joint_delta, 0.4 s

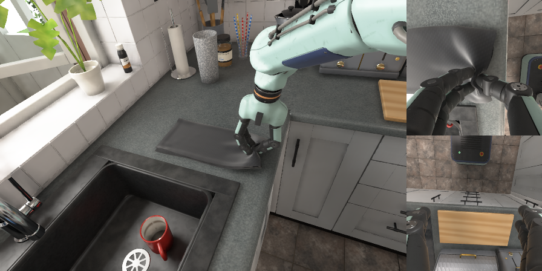R joints -45 41 -5 43 -67 140 -106, 528 65 1260, 0 0 -100, 0 100 0, 152, tips 0 -92 177, 15 90 178, -15 90 178. L joints 48 9 3 99 -42 63 39, 377 670 971, 0 14 -99, -2 -99 -14, 1, tips 0 14 177, 15 -9 179, -15 -9 179. Torso joints 449. Camera -76 560 1449, 64 38 -67, 40 -91 -13

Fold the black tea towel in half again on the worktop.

L505507496462502534466499t500477489i500516493m500517492
